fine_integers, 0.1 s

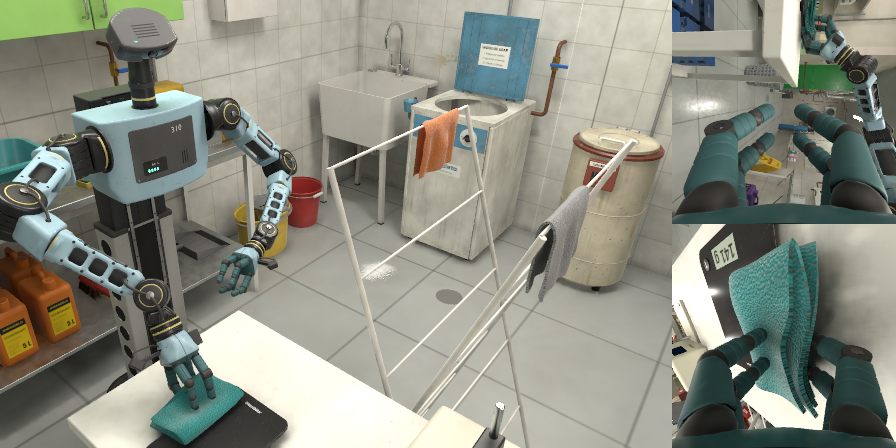R 632 -340 893, 60 -8 -79, -79 11 -61, 32, tips 19 -25 131, 19 23 130, -19 22 131, -19 -25 131. L 366 -31 874, 30 -94 -17, 5 -16 98, 20, tips 19 18 131, 19 -18 131, -19 -18 131, -19 18 131. Camera 1311 -775 1701, -54 69 -48, 78 63 2
63193,-34027,89298,-17279,19816,-6687,3184,1895,-2488,13093,1857,2316,13027,-1857,2249,13079,-1857,-2459,13091,36593,-3118,87383,17289,2744,2302,1960,1853,1819,13090,1857,-1761,13136,-1857,-1815,13096,-1857,1824,13090

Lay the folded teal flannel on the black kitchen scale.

63438,-33969,89163,-17762,20395,-5857,3551,1895,-2721,13094,1857,2402,13040,-1857,2407,13164,-1857,-2731,13093,36590,-3113,87386,17288,2740,2299,1941,1853,1823,13087,1857,-1771,13132,-1857,-1825,13091,-1857,1835,13085
